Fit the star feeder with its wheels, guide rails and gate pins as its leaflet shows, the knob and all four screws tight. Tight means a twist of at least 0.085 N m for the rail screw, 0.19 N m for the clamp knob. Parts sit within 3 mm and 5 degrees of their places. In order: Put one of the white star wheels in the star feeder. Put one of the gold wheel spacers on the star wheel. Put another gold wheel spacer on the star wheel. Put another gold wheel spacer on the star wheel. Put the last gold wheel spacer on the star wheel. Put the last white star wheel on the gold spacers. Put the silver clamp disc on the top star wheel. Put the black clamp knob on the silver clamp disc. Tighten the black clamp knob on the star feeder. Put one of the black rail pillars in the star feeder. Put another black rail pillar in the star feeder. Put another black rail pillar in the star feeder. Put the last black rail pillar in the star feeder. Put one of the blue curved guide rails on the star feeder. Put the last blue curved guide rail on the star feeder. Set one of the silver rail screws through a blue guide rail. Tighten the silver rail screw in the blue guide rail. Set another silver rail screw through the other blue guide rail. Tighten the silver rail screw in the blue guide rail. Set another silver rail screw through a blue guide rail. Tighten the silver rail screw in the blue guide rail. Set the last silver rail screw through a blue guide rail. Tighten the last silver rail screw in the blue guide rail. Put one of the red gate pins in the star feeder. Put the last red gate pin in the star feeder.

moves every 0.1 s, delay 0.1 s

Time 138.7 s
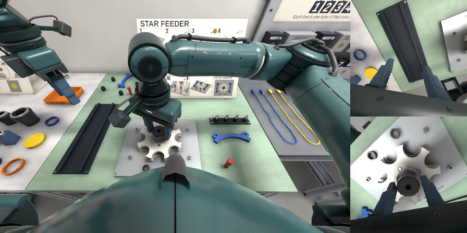C549 R489579302500600500403500524048e562534314 L427556317500600500583500444057e374527271 E500549

R500500500501469500500
hold
R500500500500498500500
hold
hold
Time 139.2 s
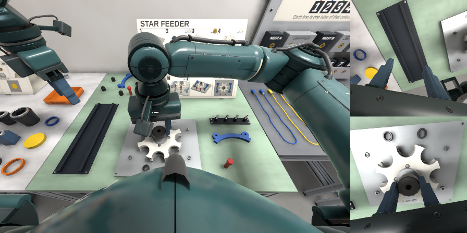C549 R489579302500600500401500486038e562535314 L427556317500600500583500444057e374527271 E500549

R500500500500523500500
R500500500499545500500e502495500
R500500500499552500500
R500500500499552500500
R500500500499552501500
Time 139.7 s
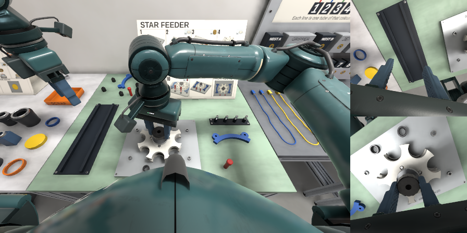C549 R490580302501600500408501539038e562534314 L427557317500600500583500444057e373527270 E500549

R499500500499553501500
R499500500499553500500e500492499
R499500500499551500500
R499500500499542500500
R499500501499532500500
